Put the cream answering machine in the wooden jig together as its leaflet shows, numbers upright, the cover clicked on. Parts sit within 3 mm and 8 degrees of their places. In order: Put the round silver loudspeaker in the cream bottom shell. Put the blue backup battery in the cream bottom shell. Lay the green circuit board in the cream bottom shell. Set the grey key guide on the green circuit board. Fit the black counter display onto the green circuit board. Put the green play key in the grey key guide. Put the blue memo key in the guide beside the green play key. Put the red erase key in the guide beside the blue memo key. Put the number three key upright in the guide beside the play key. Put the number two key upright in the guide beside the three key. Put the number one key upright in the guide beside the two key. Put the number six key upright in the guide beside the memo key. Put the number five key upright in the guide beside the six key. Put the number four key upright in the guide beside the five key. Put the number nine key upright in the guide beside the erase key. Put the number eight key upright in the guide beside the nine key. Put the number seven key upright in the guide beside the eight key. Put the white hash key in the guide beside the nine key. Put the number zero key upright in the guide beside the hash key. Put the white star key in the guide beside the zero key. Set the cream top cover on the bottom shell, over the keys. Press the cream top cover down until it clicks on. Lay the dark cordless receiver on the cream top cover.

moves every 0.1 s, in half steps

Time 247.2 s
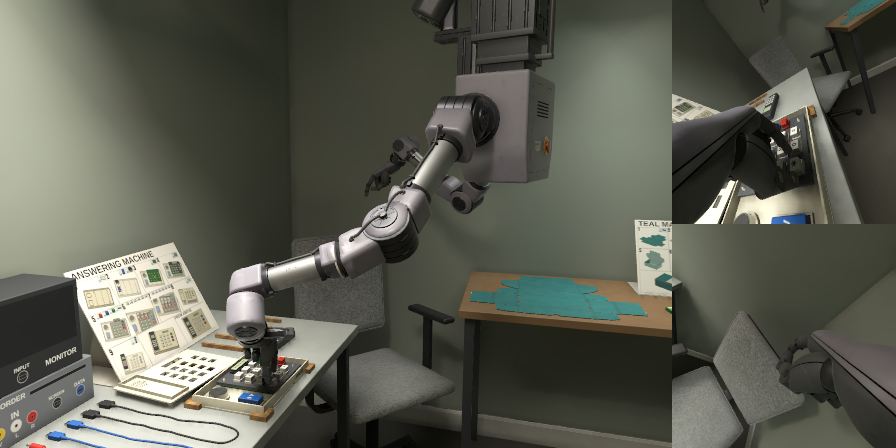C508 R546545752500600500417500555000t533578594i526610621m505540564r489537559l473536554e615543694 L464623521504599516500516401013t515473624i522434626m505457574r489460566l473462559e528540492

L500496500
hold
hold
L500500500
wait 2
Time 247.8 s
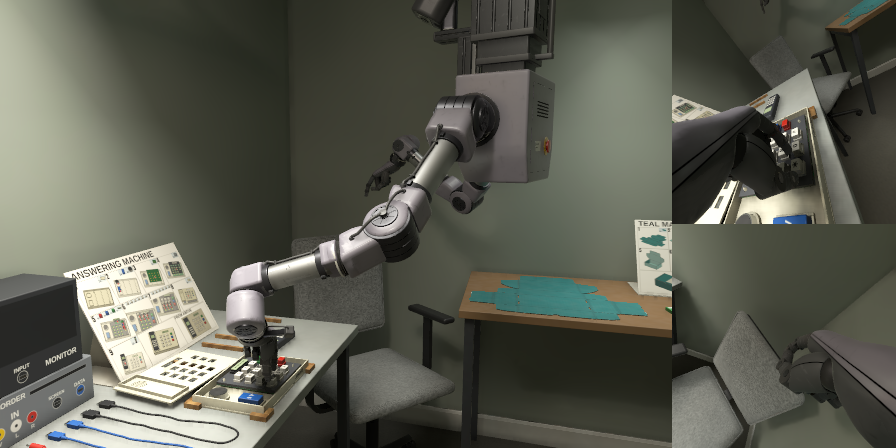C508 R546545752500600500417500555000t533578594i526610621m505540564r489537559l473536554e615543694 L464623521504599516500516401013t515473624i522434626m505457574r489460566l473462559e529540491

L496492499500490500500
L493484498498480501500
L492484496496470501500
L489490498496464499500
